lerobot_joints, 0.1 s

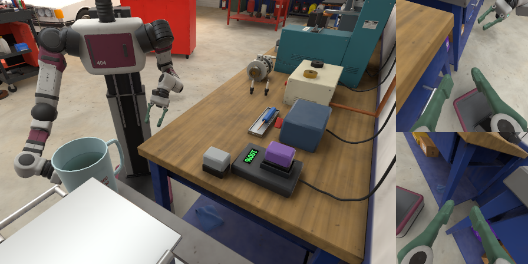R joints 25 18 43 -101 83 -122, 464 -121 790, 5 86 -51, 98 5 17, 34. L joints -50 8 138 -131 53 -30, 229 133 863, 65 -40 -64, -29 -91 28, 40. Torso joints 755. Camera 1132 157 1453, -79 16 -59, 20 98 0
{"right_j1.pos": 25.1, "right_j2.pos": 18.3, "right_j3.pos": 43.2, "right_j4.pos": -101.0, "right_j5.pos": 83.3, "right_j6.pos": -121.5, "right_grip.pos": 34, "left_j1.pos": -50.4, "left_j2.pos": 8.4, "left_j3.pos": 138.1, "left_j4.pos": -131.5, "left_j5.pos": 52.8, "left_j6.pos": -30.1, "left_grip.pos": 40, "t1.pos": 755.1}

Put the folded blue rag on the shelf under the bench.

{"right_j1.pos": 25.2, "right_j2.pos": 18.3, "right_j3.pos": 43.3, "right_j4.pos": -101.0, "right_j5.pos": 83.4, "right_j6.pos": -121.4, "right_grip.pos": 34, "left_j1.pos": -48.1, "left_j2.pos": 11.1, "left_j3.pos": 138.0, "left_j4.pos": -130.5, "left_j5.pos": 52.7, "left_j6.pos": -28.9, "left_grip.pos": 40, "t1.pos": 755.0}
